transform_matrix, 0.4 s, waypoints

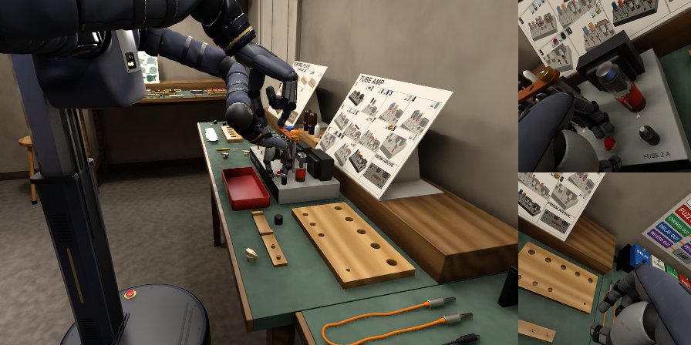R 461 -331 312, 0 0 -100, 100 0 0, 6, tips 15 32 124, 15 62 125, 6 43 74, -10 40 66, -21 39 60. L 513 1 71, 9 5 -100, -86 -50 -10, 29, tips 15 -25 124, 24 -69 125, 6 -69 125, -9 -40 65, -21 -39 60. Base. Camera 402 -915 450, 5 92 -38, 100 -6 0
right matrix: 0.000 1.000 0.002 0.461 1.000 0.000 -0.002 -0.331 -0.002 0.002 -1.000 0.312; gripper: 0.006; thumb: 0.015 0.032 0.124; index: 0.015 0.062 0.125; middle: 0.006 0.043 0.074; ring: -0.010 0.040 0.066; little: -0.021 0.039 0.060
left matrix: 0.500 -0.862 0.086 0.513 -0.866 -0.498 0.048 0.001 0.001 -0.099 -0.995 0.071; gripper: 0.029; thumb: 0.015 -0.025 0.124; index: 0.024 -0.069 0.125; middle: 0.006 -0.069 0.125; ring: -0.009 -0.040 0.065; little: -0.021 -0.039 0.060
base: 0.000 0.000 0.000

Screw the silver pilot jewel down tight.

right matrix: 0.001 1.000 0.002 0.461 1.000 -0.001 -0.002 -0.331 -0.002 0.002 -1.000 0.311
left matrix: 0.785 -0.615 0.069 0.514 -0.619 -0.780 0.086 0.001 0.001 -0.110 -0.994 0.070; gripper: 0.030; thumb: 0.016 -0.024 0.124; middle: 0.006 -0.069 0.126; little: -0.021 -0.039 0.059
